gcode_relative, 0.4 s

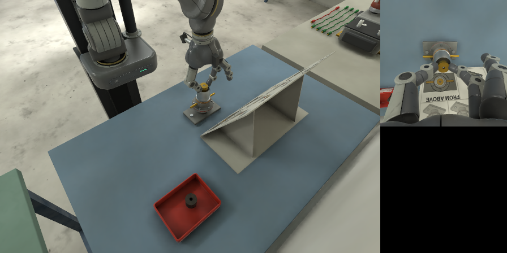R 455 196 147, 0 10 -99, -3 99 10, 22, tips 0 -24 175, 30 94 176, 0 21 178, -30 94 176. Camera 878 -164 631, -49 35 -80, 57 82 1

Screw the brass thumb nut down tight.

G91 G1 X0.0 Y0.0 Z0.0 A-0.1 B0.0 C-16.2 S7.0
